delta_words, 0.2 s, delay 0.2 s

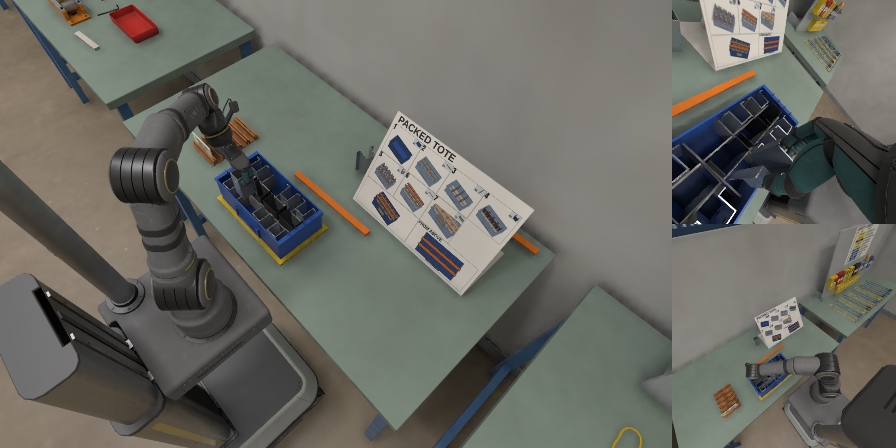R -239 835 665, -13 98 14, 67 18 -72, 29, tips 12 16 104, 18 58 105, 3 58 105. Base. Camera 1031, 0 85 52, 100 0 0

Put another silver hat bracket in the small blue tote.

R left 3 down 13 near 4 tipnear 2 close 15t501519495i499488497m500493498 B500500500
